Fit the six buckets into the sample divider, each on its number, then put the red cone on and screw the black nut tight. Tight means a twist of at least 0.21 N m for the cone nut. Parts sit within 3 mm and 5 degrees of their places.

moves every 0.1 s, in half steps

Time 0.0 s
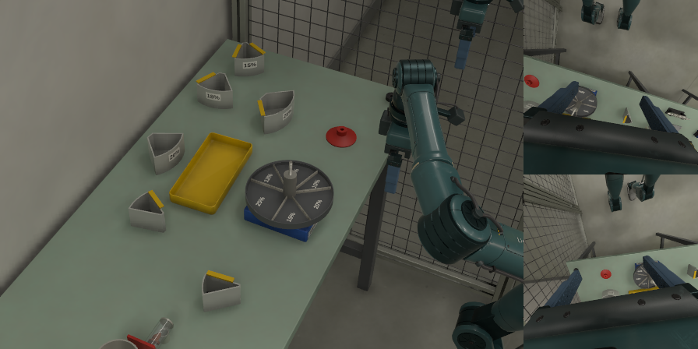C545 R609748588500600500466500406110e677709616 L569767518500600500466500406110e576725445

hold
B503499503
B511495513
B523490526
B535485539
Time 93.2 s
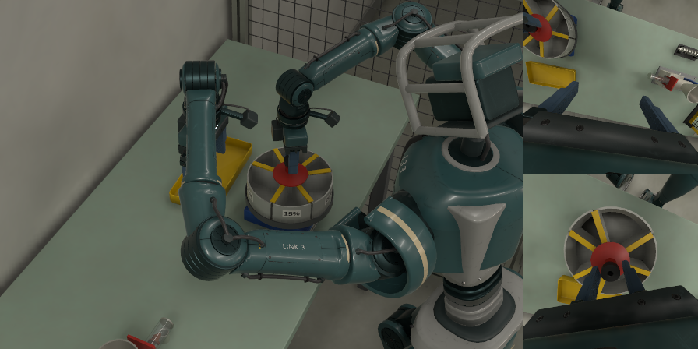C545 R521814569500600500523500403040e583748610 L478767515500600500461500408110e486740447

R500500500500388500500e499514504
R500500500500388500500
R500500500500388500500
R500502500501386499500e500512503
R500500500501386499500
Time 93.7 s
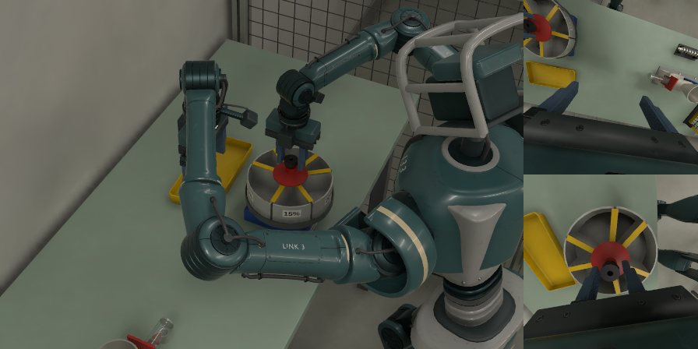C545 R521814569500600501591501458040e583752611 L478767515500600500461500408110e486740447

R500500500501386499500
R500500500499386499500e501512504
R500500500499386499500
R500500500500388500500
R500500500500388500500e499510501
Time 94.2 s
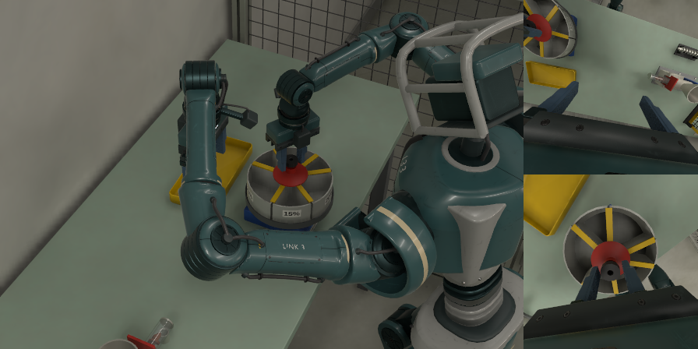C545 R521814569499600500578500563040e583756612 L478767515500600500461500408110e486740447

R500500500500388500500
R500500500500386500500
R500502500500386500500e503506503
R500500500500388500500
R500500500500396500500
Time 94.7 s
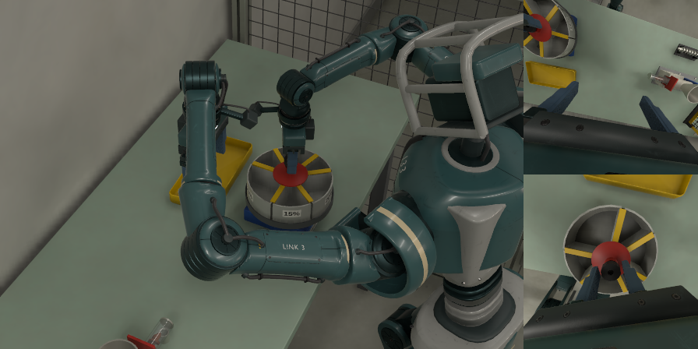C545 R521814569499600500488500599040e583758613 L478767515500600500461500408110e486740447

R500500500500432500500
hold
hold
R500500500500500500460
hold
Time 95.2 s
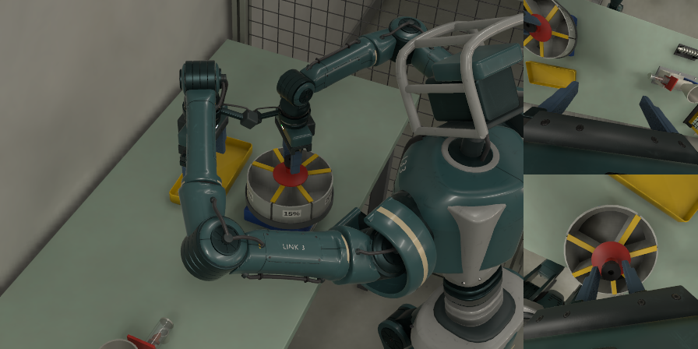C545 R521814569499600500468500595036e583759613 L478767515500600500461500408110e486740447

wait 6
R501500499
hold
hold
R503500497500546500500
R501500499500590500500e501486499
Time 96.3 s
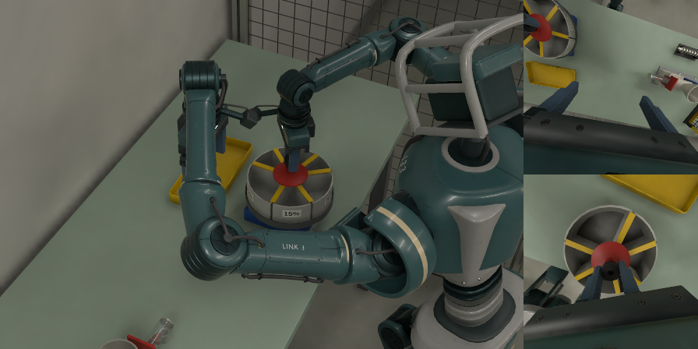C545 R521814570499600500479500598030e583759613 L478767515500600500461500408110e486740447

R501500499500612500500
R501500499500614500500
R501500499500612500500
R501500499500614500500e501488499
R503500500500612500500
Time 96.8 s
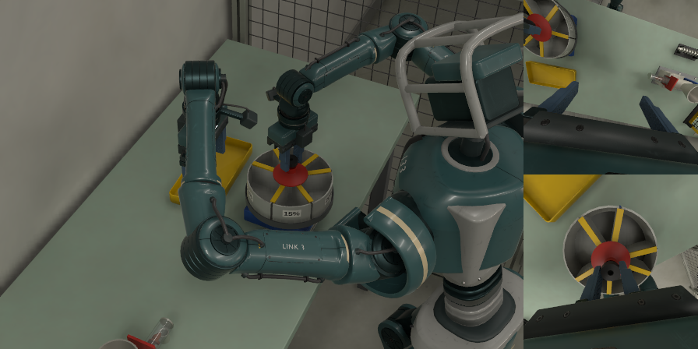C545 R521814569500600500577500563030e583756612 L478767515500600500461500408110e486740447

R503500500501614501500
R503500500501614501500e503482497
R503500500500612500500
R503500500499614501500
R503500500499616501500e501488499
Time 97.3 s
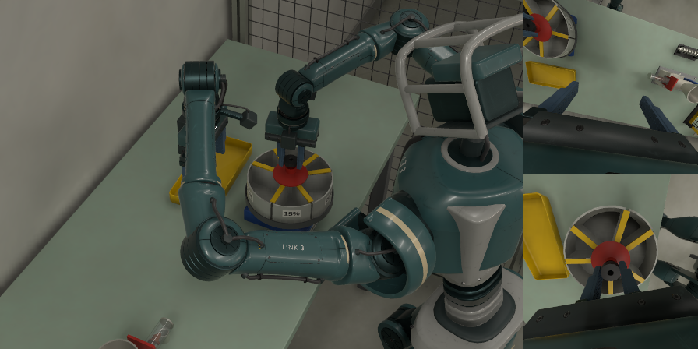C545 R521814569500600500595500468030e583753611 L478767515500600500461500408110e486740447

R503500500501614501500
R504500501501612501500
R506500500501614501500e503482497
R506498500501616501500
R506498500500614500500
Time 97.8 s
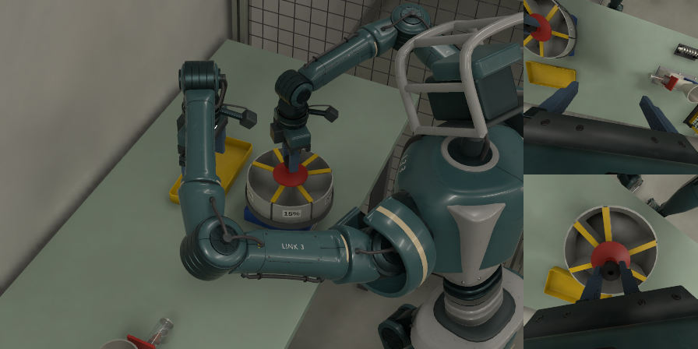C545 R521814569500600500523500403030e583749611 L478767515500600500461500408110e486740447

R506498500500612500500e503480494
R504498499500612500500
R504498499500616500500
R504498499500614500500e502478493
R506498497500614500500
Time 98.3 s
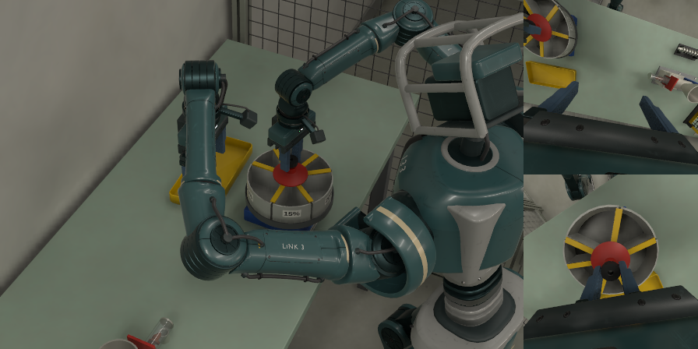C545 R521814570500600500430500429030e583745609 L478767516500600500461500408110e486740447

R506498497501614501500
R504498499500614500500e503474489
R503498497500614500500
R503498497500612500500
R503498497499612501500e502474487
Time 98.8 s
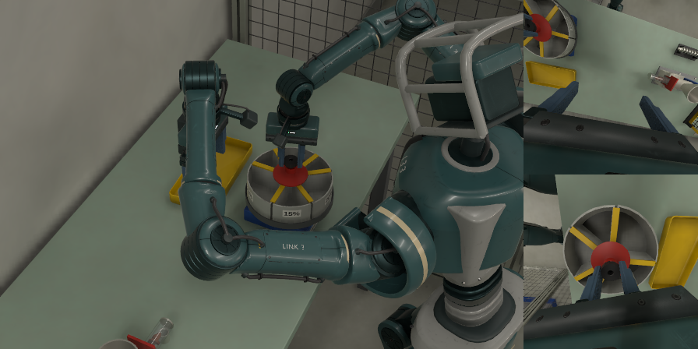C545 R521814570500600500402500521030e584739606 L478767516500600500461500408110e486740447

R503498497499608501500
R503498497500570500500
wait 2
R503498497500500500500
R500500500
hold
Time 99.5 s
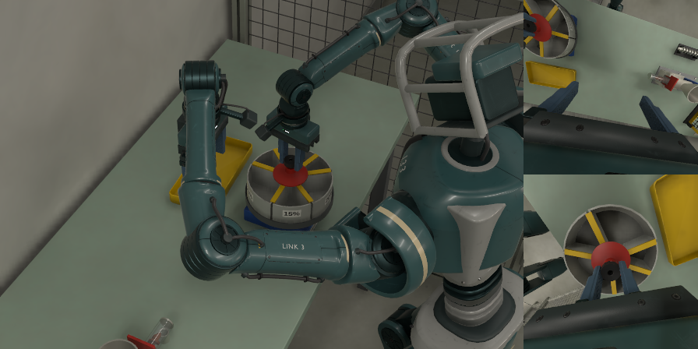C545 R521814570500600500419500559030e584736605 L478767516500600500461500408110e486740447

hold
hold
R501500499500500500510
hold
hold
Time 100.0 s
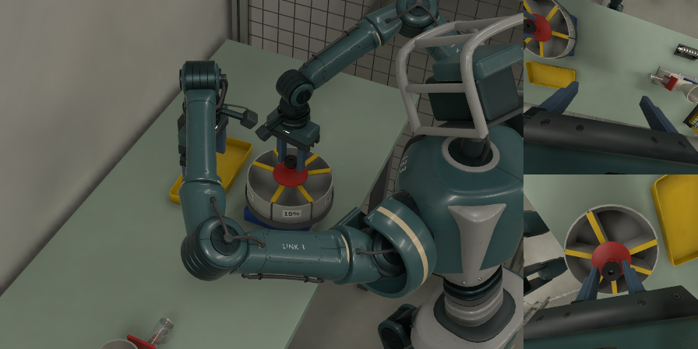C545 R522814569500600500419500559040e584736605 L478767515500600500461500408110e486740447

hold
R499500501500496500500
R500498500500464500500
R501498499500422500500
R501500499500394500500e501520513
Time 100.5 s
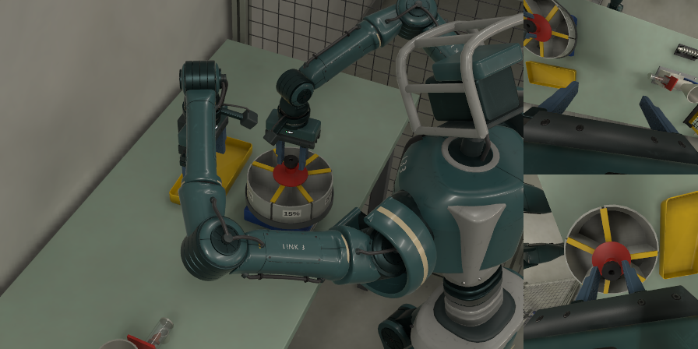C545 R522814569500600500403500526040e584738606 L478767515500600500461500408110e486740447

R500502500500388500500
R500500500500386500500
R500500500500386500500e500522511
R500500500501388499500
R500500500501386499500
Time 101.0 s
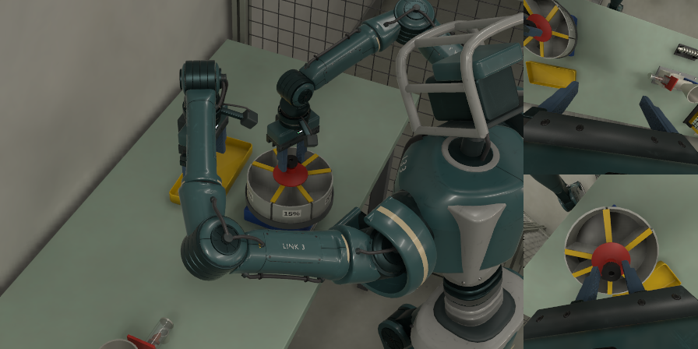C545 R522814569500600500427500432040e584743609 L478767515500600500461500408110e486740447

R500500500500388497500e498520507
R500500500499390499500
R500500500500386500500e500516506
R501502501500386500500
R500500500500388500500
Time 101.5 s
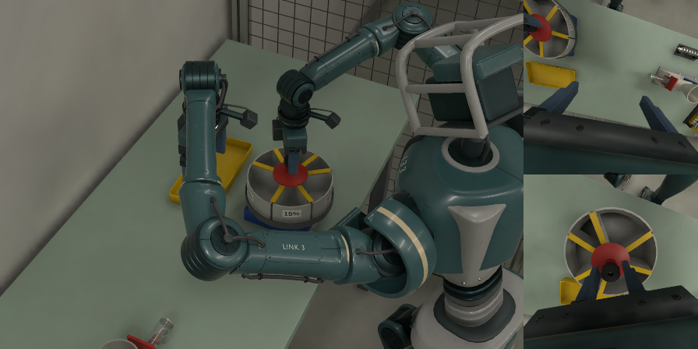C545 R522814569500600500519500402040e583749611 L478767515500600500461500408110e486740447

R500500500501388499500e497514503
R500500500501386499500
R500500500500386500500e500508503
R500500500499388499500
R500500500500388500500
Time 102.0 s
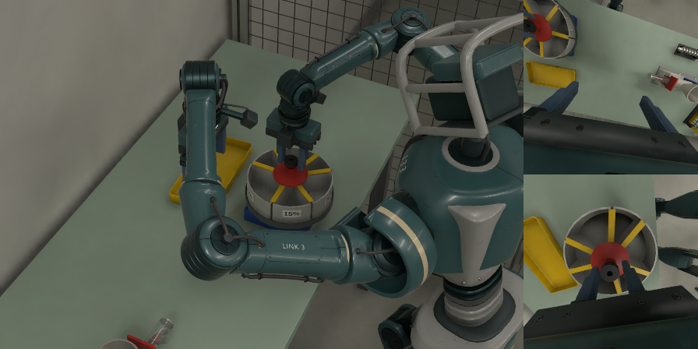C545 R522814569500600500593500463040e583752612 L478767515500600500461500408110e486740447

R499502499501386499500e500512503
R500500500501388499500
R500500500500386500500
R500500500500388500500e501514504
R500500500500388500500
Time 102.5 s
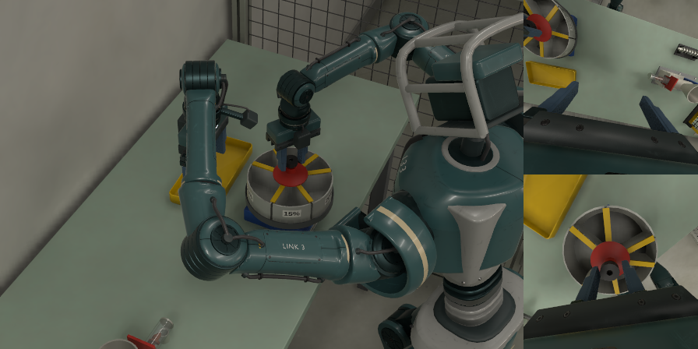C545 R521814569499600501580500560040e583756612 L478767516500600500461500408110e486740447

R500500500500388500500e501504501
R500502500500388500500
R500500500501388499500
R500500500501388499500
R500500500499390499500e497508500
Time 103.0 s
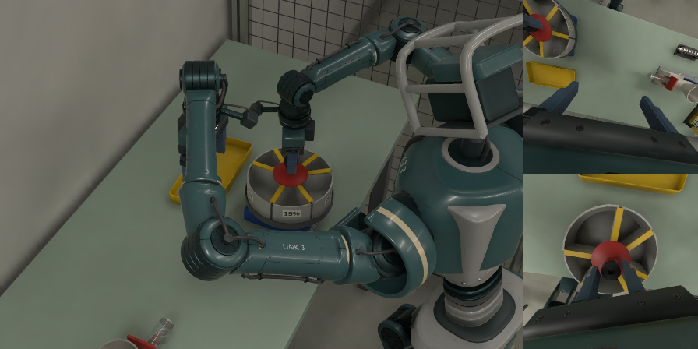C545 R521814569499600501503499600040e583759613 L478767515500600500461500408110e486740447

R500500500499422499500
hold
R500500500500494500500
R500500500500500500460
hold
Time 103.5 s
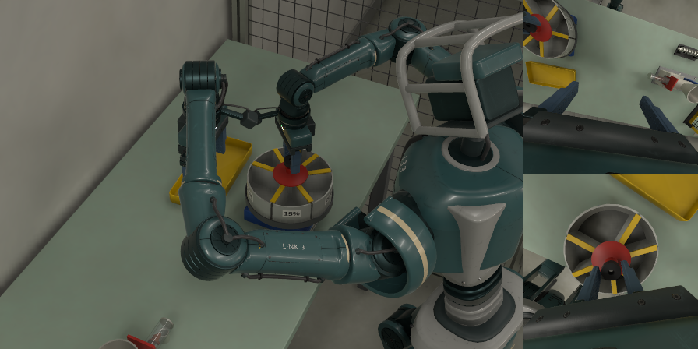C545 R521814569500600500469500595033e583759613 L478767515500600500461500408110e486740447

hold
hold
hold
hold
R500500497500544500500
R500500497500590500500e503490500
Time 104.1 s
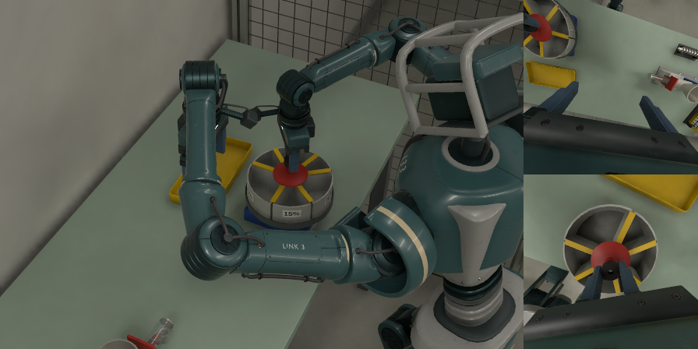C545 R521814570500600500488500599030e583759613 L478767516500600500461500408110e486740447

R500500497499610501500
R501500499501612501500
R500500500501614501500e501488499
R500500500500614500500
R500500500500614500500
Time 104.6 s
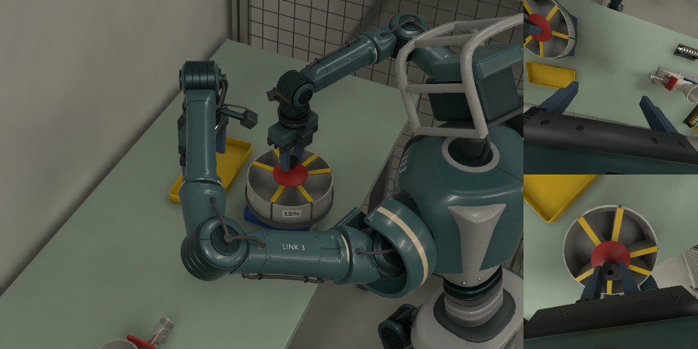C545 R521814569500600500578500563030e583756612 L478767515500600500461500408110e486740447

R501500501500614500500e500486497
R501500501500612500500
R501500501501612501500
R501500501501614501500e500488497
R504500501500614500500
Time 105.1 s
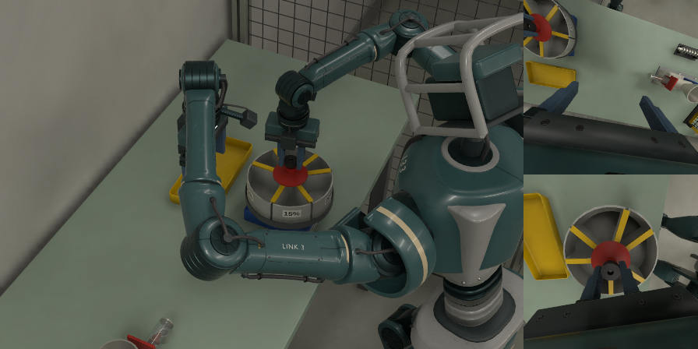C545 R521814569500600501595500467030e583754612 L478767515500600500461500408110e486740447

R504500501500614500500e504484499
R504500501501612501500
R504500501501614501500
R506500500500612500500e503482497
R506500500500612500500
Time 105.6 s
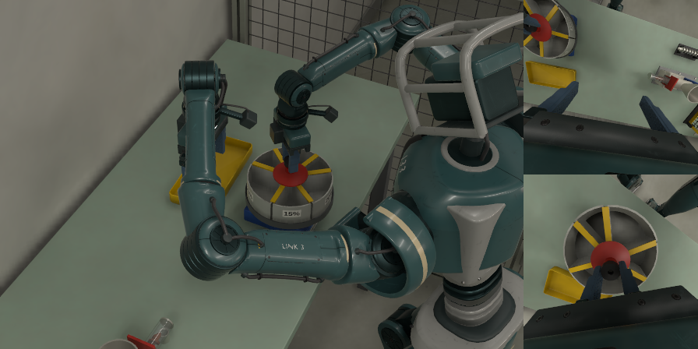C545 R521814569500600500523500403030e583750611 L478767516500600500461500408110e486740447

R506500500501614501500
R506500500501614501500e504480496
R507500499500614500500
R506500497500612500500
R506500497500612500500e502480493
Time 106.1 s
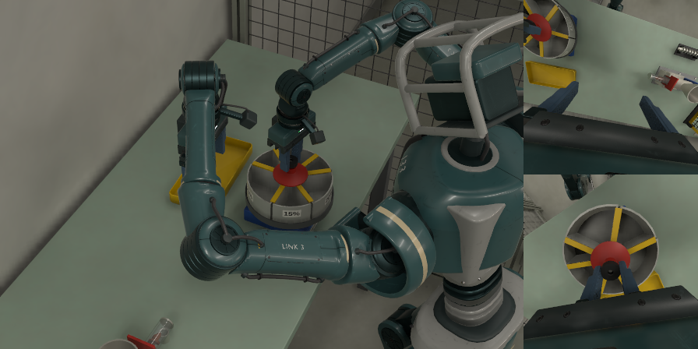C545 R521814570500600500437500423030e583746610 L478767515500600500461500408110e486740447

R506500497500612500500
R504500496500612500500e502476490
R504500496500612500500
R504500496500612500500e502472487
R503498497499612501500
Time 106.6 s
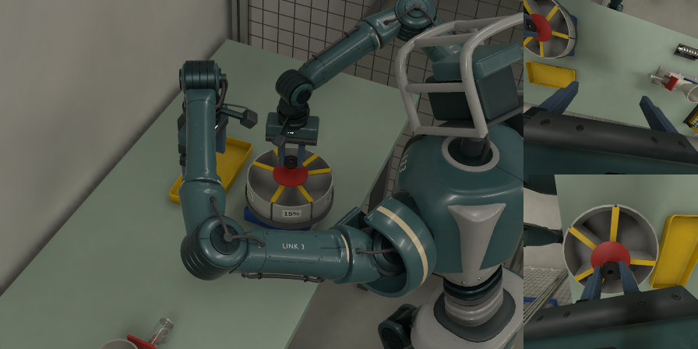C545 R521814570500600500403500522030e583740607 L478767516500600500461500408110e486740447

R501498496499606501500
R501498496499566501500
R501498496500526503500
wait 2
R501500499500500500500
hold
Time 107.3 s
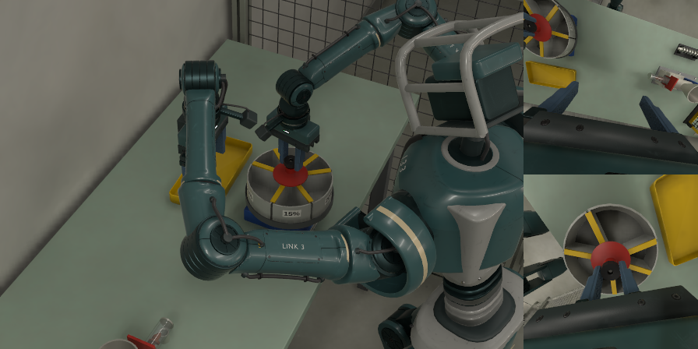C545 R521814570500600500419500559030e584737605 L478767516500600500461500408110e486740447

hold
hold
R500500500500500500500
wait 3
R500500500500500500510
hold
hold
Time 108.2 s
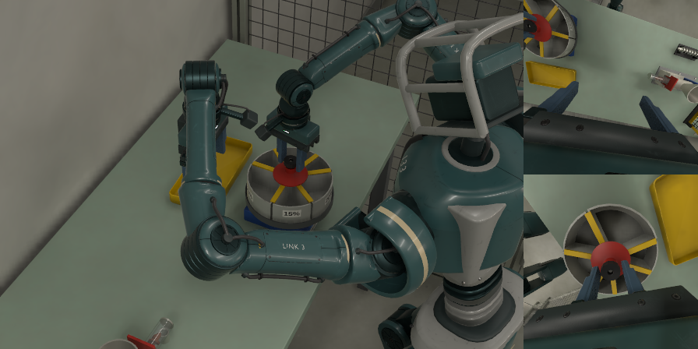C545 R521814570500600500420500559040e583737605 L478767515500600500461500408110e486740447

hold
hold
R501500499500470500500
R500500497500426500500
R500500497500396500500e500520511
R500498500500388500500
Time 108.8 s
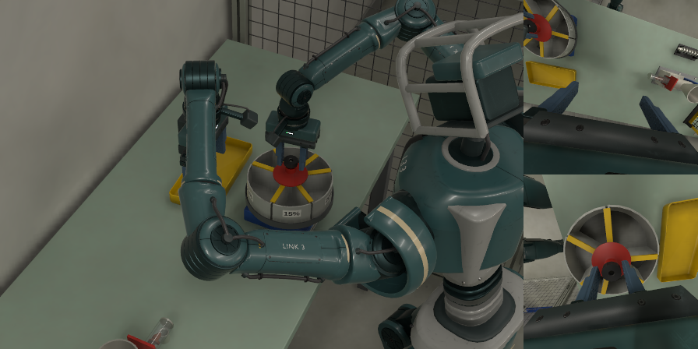C545 R521814569500600500402500520040e583740607 L478767515500600500461500408110e486740447

R500500500500388500500
R500500500499388499500e501520510
R500500500500386500500
R500500500501388499500
R500502500501388499500e497518506
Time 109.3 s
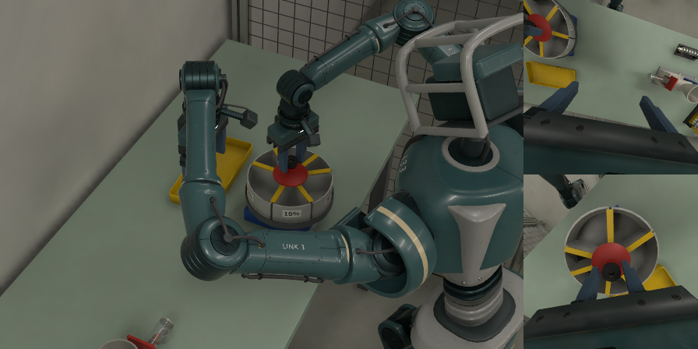C545 R522814569500600500431500427040e583746610 L478767515500600500461500408110e486740447

R500500500499388499500
R500500500500388500500
R501500501500388500500e499516504
R500500500501388499500
R500500500501386499500
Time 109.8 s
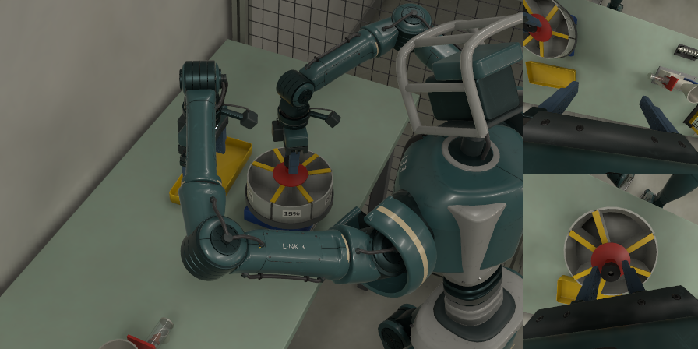C545 R522814569500600501524500403040e583750611 L478767515500600500461500408110e486740447

R500502500500386500500e500510503
R500500500499388499500
R500500500500388500500
R500500500500388500500
R500500500501388499500e499510501
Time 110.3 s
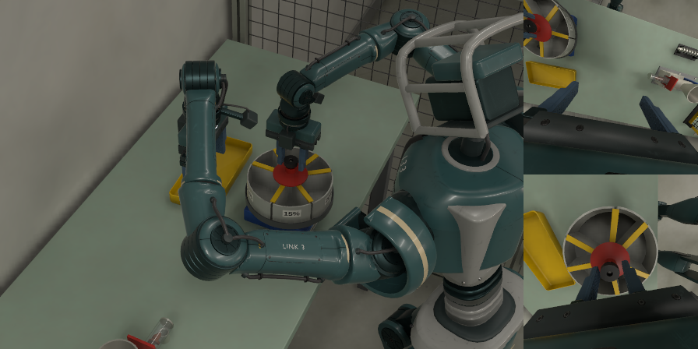C545 R522814569500600500595501469040e583754612 L478767515500600500461500408110e486740447

R500500500501386499500
R500500500500386500500
R500500500500388500500e499510501
R500500500500388500500
R500502500501386499500e501504501
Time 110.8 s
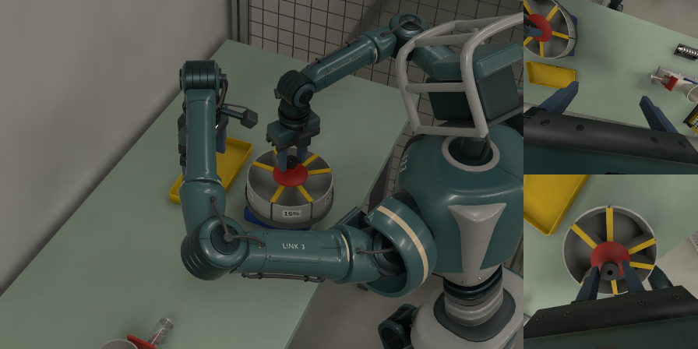C545 R521814569499600501577500564040e583757613 L478767515500600500461500408110e486740447

R500502500499388499500
R499498499500388500500
R500500500500386500500e499510501
R500500500500388500500
R500500500500418500500
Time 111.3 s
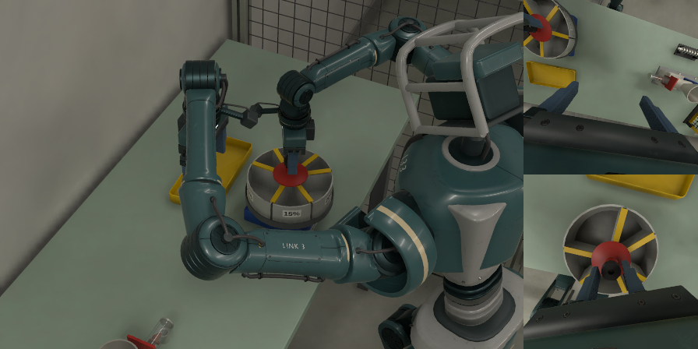C545 R521814569499600500486500599040e583759613 L478767515500600500461500408110e486739447

R500500500500460500500
hold
R500500500500500500460
hold
hold
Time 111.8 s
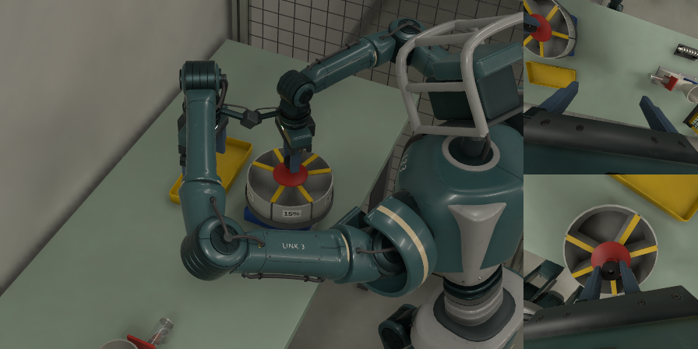C545 R521814570499600500469500595031e583760613 L478767515500600500461500408110e486739447

hold
hold
hold
R501500499500544500500e501490499
R501500499500590500500
R501500499500612500500
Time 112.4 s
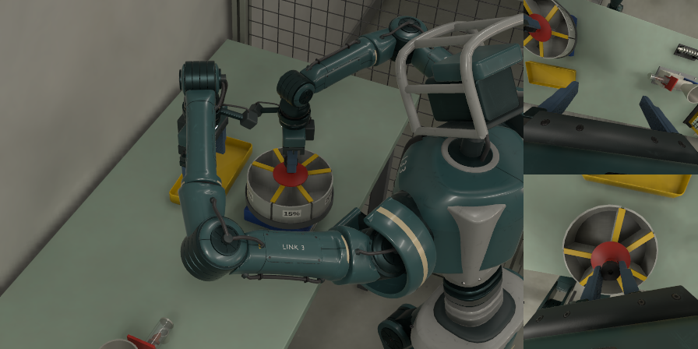C545 R521814569499600500509500600030e583759613 L478767515500600500461500408110e486740447

R501500499500612500500e497492497
R501500499500612500500
R501500499499612501500e501486499
R500500500499612501500
R501500501500612500500
